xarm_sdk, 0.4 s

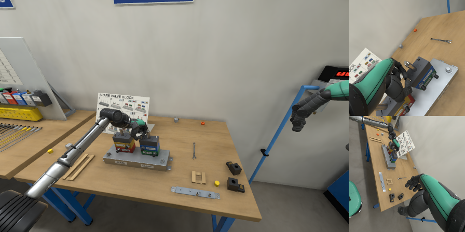R 269 -331 445, -1 0 -100, 87 50 -1, 62, tips 15 8 124, 21 85 125, 4 85 125, -13 85 122, -28 88 109. L 623 103 170, 3 -3 -100, -80 60 -4, 0, tips 18 -35 106, 19 -56 108, 7 -45 63, -10 -43 56, -22 -42 51. Base. Camera 115 -11 601, 85 -10 -52, -11 -99 1
right.set_servo_cartesian([269.0, -331.0, 444.6, -179.6, -0.3, 120.0])
right.set_gripper_position(547)
right.move_thumb(14.8, 8.3, 124.5)
right.move_index(21.4, 85.0, 125.4)
right.move_middle(4.0, 85.1, 125.2)
right.move_ring(-12.5, 85.4, 121.7)
right.move_little(-27.9, 87.7, 109.4)
left.set_servo_cartesian([623.2, 102.7, 169.5, -177.5, -0.2, -126.7])
left.set_gripper_position(3)
left.move_thumb(17.6, -34.9, 106.2)
left.move_index(18.6, -55.6, 108.2)
left.move_middle(6.6, -44.8, 62.6)
left.move_ring(-9.7, -43.2, 55.7)
left.move_little(-21.8, -41.7, 50.8)
base.move(0.0, 0.0, 0.0)

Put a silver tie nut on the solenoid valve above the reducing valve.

right.set_servo_cartesian([268.9, -330.9, 444.7, -179.7, -0.3, 120.0])
right.set_gripper_position(550)
right.move_thumb(14.7, 8.4, 124.5)
right.move_index(21.4, 85.3, 125.4)
right.move_middle(4.0, 85.3, 125.2)
right.move_ring(-12.5, 85.6, 121.7)
left.set_servo_cartesian([622.7, 102.8, 166.7, -177.4, -0.2, -120.8])
left.set_gripper_position(0)
left.move_thumb(18.3, -39.9, 104.2)
left.move_index(19.6, -49.5, 104.9)
left.move_middle(6.6, -44.8, 62.5)
left.move_ring(-9.8, -43.4, 55.6)
left.move_little(-21.4, -41.7, 50.8)
base.move(0.0, -0.1, 0.0)
